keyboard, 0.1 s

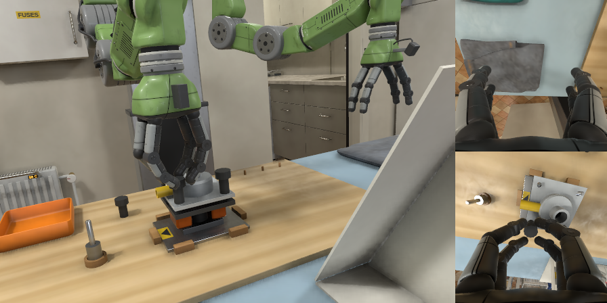R -91 154 486, 0 100 0, 81 0 59, 10, tips 18 -13 147, 18 13 147, -18 13 147, -18 -13 146. L 366 127 836, 0 100 0, -91 0 -41, 126, tips 18 74 147, 18 -74 147, -18 -74 147, -18 74 147. Base. Camera 280, -2 25 97, 100 9 0

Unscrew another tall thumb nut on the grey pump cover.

R> a1 e13
